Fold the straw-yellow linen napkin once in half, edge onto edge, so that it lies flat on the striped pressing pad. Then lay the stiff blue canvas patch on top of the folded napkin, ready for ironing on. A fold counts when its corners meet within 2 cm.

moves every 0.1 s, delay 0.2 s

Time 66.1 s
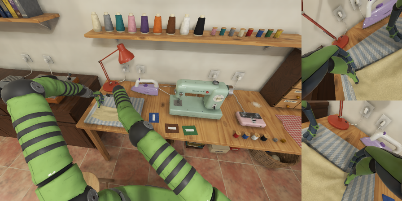C544 R445679419496599490504511599040t515513647i523568644m506568644e492607315 L395679427502600498481498402032t515483647i523436644m506436643e395566328

R522480494 L493477479514500497500
R525482493501500499500 L492478475515500497500
R529484493 L492479474514500497500
R531487493 L491481472514499497500
R533490493500499499500e502476490 L491483471514499497500
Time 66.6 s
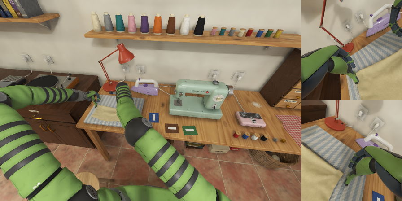C544 R455672415496599491505510599040t515513647i523568644m506569644e490596307 L394671418505598517480518404032t515483647i523436644m506436643e381564310

R534492492500499499500 L491486469514500497500
R537493491 L490488466515500497500
R541494491501500499500 L489490463516500497500
R544498490501500499500 L488493459517500497500
R546500490 L487495457517500497500
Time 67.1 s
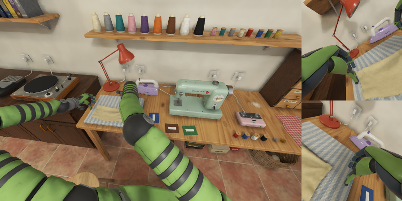C544 R468669412498600491504509600040t515513647i523568644m506569644e491584303 L390665407508593537482538409032t515483647i523436644m506436643e362572287

R547504490501499499500 L486500456518500496500
R546507491 L487504456518500496500
R544511491501499499500 L488509457518500496500
R542513491501500499500 L489512458517500497500
R538515491 L490516461516500497500
